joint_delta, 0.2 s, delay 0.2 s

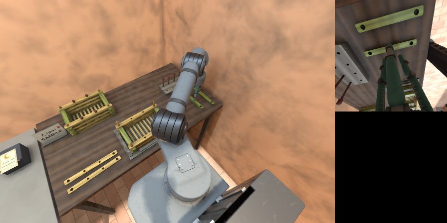R joints 15 42 73 53 -17 63 -13, 480 -456 59, 0 0 -100, -87 -49 0, 47. Torso joints 856. Base. Camera -1 125 861, 48 -35 -80, -59 -80 0

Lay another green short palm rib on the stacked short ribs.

R505494529488506479507500 B500500500
